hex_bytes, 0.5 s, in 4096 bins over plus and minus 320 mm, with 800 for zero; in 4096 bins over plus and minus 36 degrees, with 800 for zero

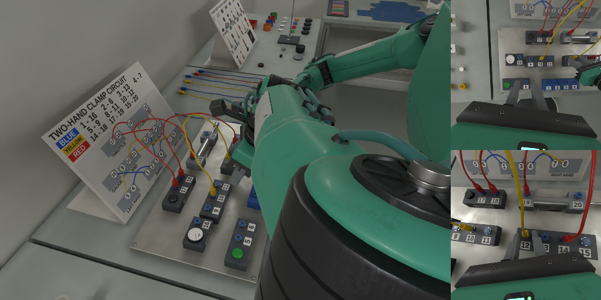R 14 615 694, -59 81 2, 3 0 100, 26. L 26 454 456, -29 94 16, 47 -1 88, 26. Base. Camera 684, 0 65 76, 100 1 0

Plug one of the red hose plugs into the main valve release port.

7D28186FC80A7FF7F2C3C7E884A76E82D69478FC3C800800800
